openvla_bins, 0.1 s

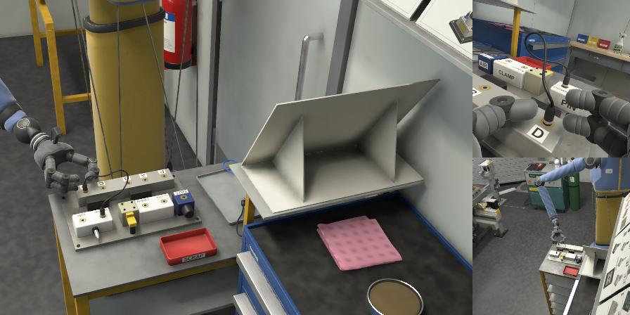R -414 65 1677, 72 54 -43, -63 27 -72, 28, tips 0 -26 159, 15 25 160, -15 24 160. Base. Camera 1116, 6 -82 -57

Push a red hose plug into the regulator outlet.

126 120 125 128 128 128 67 128 128 128 128 128 128 128 128 128 128 128 128
